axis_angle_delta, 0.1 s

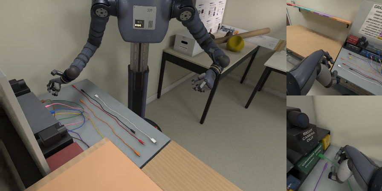R 188 -565 120, 35 -38 -86, -68 -73 4, 14, tips 18 27 106, 17 67 107, 7 44 74, -10 40 66, -21 39 60. L 359 253 294, -12 -75 -65, -99 16 -1, 13, tips 17 -27 107, 17 -67 108, 6 -44 74, -10 -40 66, -21 -39 60. Base. Camera 1105 -101 786, -80 10 -59, 8 99 6

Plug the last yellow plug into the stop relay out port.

right position: -0.4 3.6 1.5; rotation: 0.41 -0.05 0.91 3.8; gripper: 1.4; thumb: 0.1 -0.1 0.1; index: 0.0 0.0 0.0; middle: 0.0 0.0 0.0; ring: 0.0 0.0 0.0; little: 0.0 0.0 0.0
left position: 0.0 0.0 0.0; gripper: 1.3; thumb: 0.0 0.0 0.0; index: 0.0 0.0 0.0; middle: 0.0 0.0 0.0; ring: 0.0 0.0 0.0; little: 0.0 0.0 0.0
base: 0.0 0.0 0.0
